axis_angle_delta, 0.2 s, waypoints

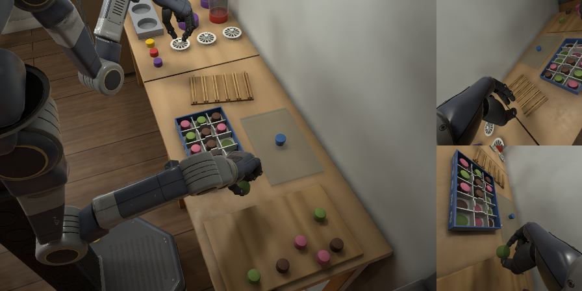R 442 -151 98, 29 -16 -95, 62 78 6, 13, tips 15 26 124, 15 65 126, 7 44 71, -10 41 63, -22 39 57. L 399 325 211, 0 0 -100, -94 33 0, 13, tips 15 -33 124, 24 -61 126, 6 -61 126, -10 -40 66, -22 -39 59. Base. Camera 249 -578 852, 18 59 -79, 96 -29 0

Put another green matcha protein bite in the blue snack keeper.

right position: 0.6 5.6 0.0; rotation: 0.77 -0.62 0.15 0.3; gripper: 0.9; thumb: 0.0 0.3 0.0; index: 0.0 -0.3 0.0; middle: 0.0 0.0 0.0; ring: 0.0 0.0 0.0; little: 0.0 0.0 0.0
left position: 0.0 0.0 0.0; gripper: 1.3; thumb: 0.0 0.0 0.0; index: 0.0 0.1 0.0; middle: 0.0 0.0 0.0; ring: 0.0 0.0 0.0; little: 0.0 0.0 0.0
base: 0.0 0.0 0.0
